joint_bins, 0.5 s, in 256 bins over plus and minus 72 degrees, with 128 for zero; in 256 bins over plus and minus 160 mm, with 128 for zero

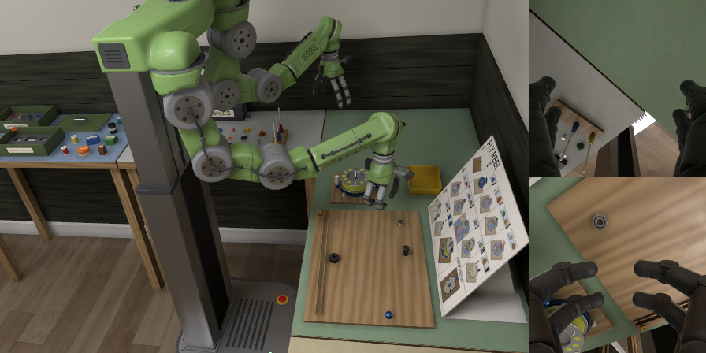R joints -23 9 45 52 130 135 -93, 527 -4 90, -1 0 -100, -41 -91 0, 33, tips 19 -26 131, 18 23 130, -18 23 131, -18 -22 131. L joints 49 -27 91 52 116 153 -159, 333 485 179, 0 0 -100, 70 -71 0, 126, tips 18 74 147, 18 -74 147, -18 -74 147, -18 74 147. Torso joints 743. Base. Camera 538 -1178 1041, -24 78 -58, 97 21 -12

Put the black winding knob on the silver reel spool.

143 134 118 130 132 122 155 58 128 129 128 128 128 128 128 128 128 128 128 128 128 128 128 128 128 128 128 255 128 128 128 128 128 128 128 128 128 128 128 128 128 128 128 128
